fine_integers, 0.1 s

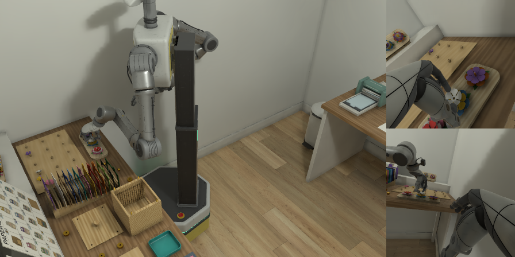R 162 -141 58, 32 54 -78, 87 16 47, 104, tips 9 -10 133, 25 112 135, 6 113 135, -11 113 131. L 402 160 39, 1 -11 -99, -99 -16 1, 16, tips 16 -28 122, 18 -73 123, 7 -47 74, -11 -45 66. Base. Camera -226 1709 1349, 3 -79 -62, -100 -4 0
16163,-14066,5821,-17240,-23396,-10174,10370,876,-1001,13306,2485,11232,13489,647,11272,13532,-1136,11316,13132,40222,15961,3869,23319,-19794,1276,1561,1603,-2814,12175,1751,-7293,12333,706,-4697,7373,-1062,-4456,6555,0,0,0

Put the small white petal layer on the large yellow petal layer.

16151,-14065,5821,-17247,-23410,-10150,10370,878,-985,13311,2491,11222,13493,654,11266,13535,-1140,11305,13136,40166,16044,3044,23322,-19794,1288,1285,1582,-3019,12133,1737,-7162,12259,704,-4699,7414,-1061,-4422,6585,0,1,1
